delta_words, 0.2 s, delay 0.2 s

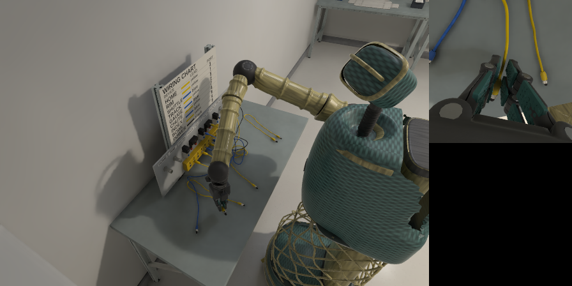R -19 1041 658, 1 100 -2, 91 0 43, 12. Base. Camera 1109, -3 70 71, 100 5 0

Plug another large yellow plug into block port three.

R left 9 up 7 away 64 cw 34 close 12
